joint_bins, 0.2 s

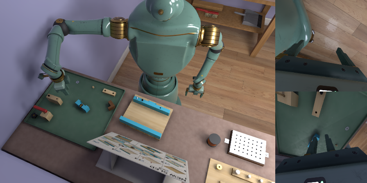R joints 128 85 -112 104 131 -113 124, 430 -486 940, 0 1 -100, -94 -35 0, 26. L joints -31 23 -21 77 12 -34 37, 21 302 416, 0 0 -100, 0 100 0, 110. Torso joints 243. Base. Camera 946 33 1871, -52 -12 -85, -17 99 -3

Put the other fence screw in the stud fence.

123 129 131 94 125 130 139 61 128 128 128 128 128 128 128 255 128 128 128 128
